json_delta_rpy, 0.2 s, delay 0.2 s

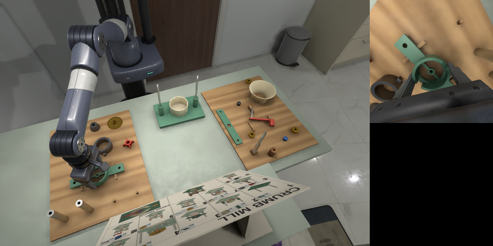R 668 -255 872, 0 0 -100, 90 -44 0, 79. Base. Camera 1039 -62 1582, -53 22 -82, 38 93 0

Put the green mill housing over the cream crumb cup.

{"arm": {"position": {"x": -0.3, "y": 1.3, "z": 19.3}, "grip": 0.66}}
